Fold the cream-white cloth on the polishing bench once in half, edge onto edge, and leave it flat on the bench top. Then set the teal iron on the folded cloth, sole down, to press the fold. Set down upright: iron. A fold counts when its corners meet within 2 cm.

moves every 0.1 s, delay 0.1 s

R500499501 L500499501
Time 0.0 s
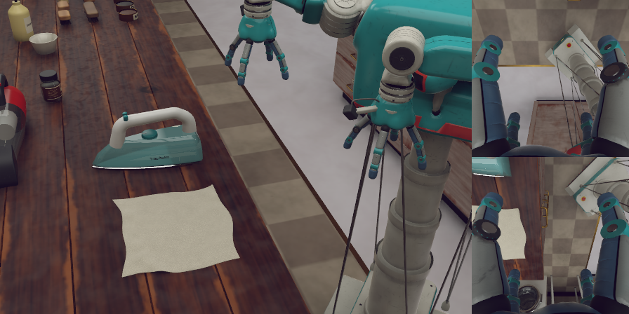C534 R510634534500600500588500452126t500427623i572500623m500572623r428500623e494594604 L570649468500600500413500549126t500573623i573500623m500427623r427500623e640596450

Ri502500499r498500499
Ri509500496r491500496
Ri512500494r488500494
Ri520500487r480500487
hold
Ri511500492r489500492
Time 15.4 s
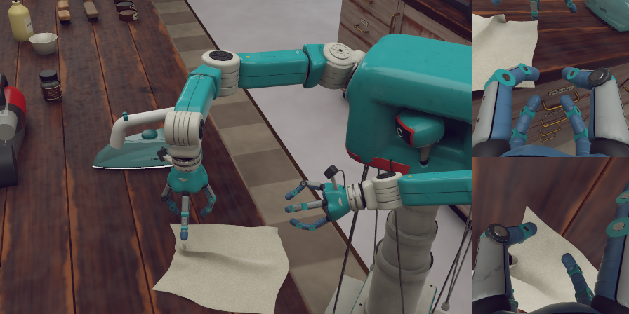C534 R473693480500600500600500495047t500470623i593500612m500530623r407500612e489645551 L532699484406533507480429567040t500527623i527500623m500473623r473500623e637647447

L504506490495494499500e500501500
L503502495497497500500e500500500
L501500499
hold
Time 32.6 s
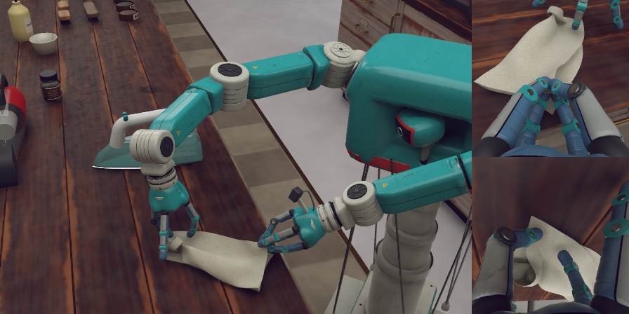C534 R468700469520597487595477480031t500479622i590500614m500523623r404500608e494648539 L515698457412548498465438570000t500505624i507500627m500494626r494500625e628640456

L504500499
Rt500497502 L502499500500500499500
L501499500
Rt500496502
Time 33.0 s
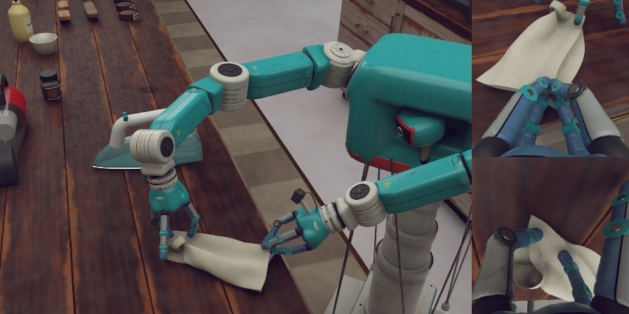C534 R468700469520597487595477480030t500479623i590500614m500523623r404500608e494648539 L516698457413549498463438570000t500505624i507500627m500494626r494500625e628639456

hold
Rt500495502
hold
R501500501
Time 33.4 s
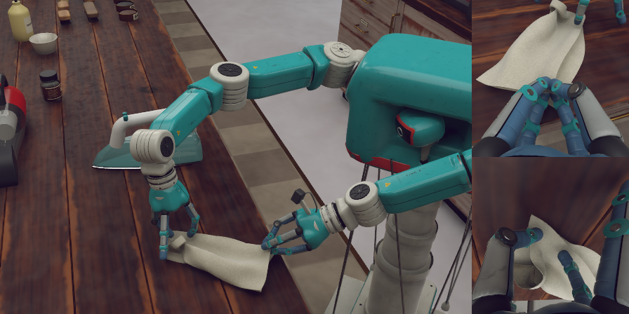C534 R468700469520597487595477480031t500479623i590500614m500523623r404500608e494648539 L516698457413549498463438570000t500505624i507500627m500494626r494500625e628639456

R501496501500501500500t500494502
R500490501500504500500
R499484499501509500500
R500481497502514501500t500502499
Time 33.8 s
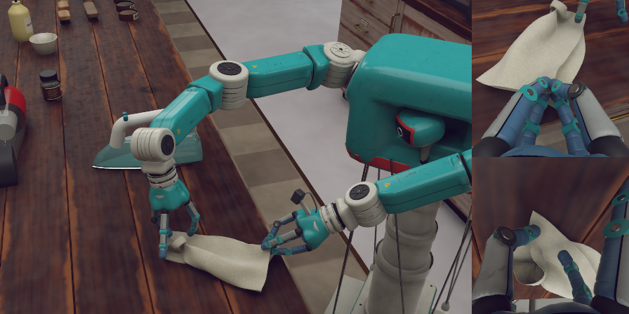C534 R468698469520597486594478476036t500474625i590500614m500523623r404500608e494646539 L516698457413549498463438570000t500505624i507500627m500494626r494500625e628639456

R501483497503517501500t500504499
R500486498503518501500t500505498i506500495m500498499
R499490498503519501500t500507497i505500495m500493497r501500501
R498493498503519501500t500502500i505500495m500499500r501500500
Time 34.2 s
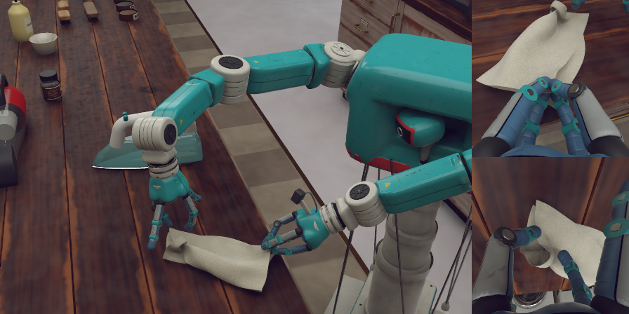C534 R468691468515598486585480452031t500478623i592500612m500522623r404500608e495643539 L516698457413549498463438570000t500505624i507500627m500494626r494500625e628639456

R498496498503518501500t500503499i503500497m500496499
R498498498503518501500t500506498i501500500m500492497r502500502
R499499498503518501500t500499500i503500497m500501501r498500498
R499499498503518501500m500504502
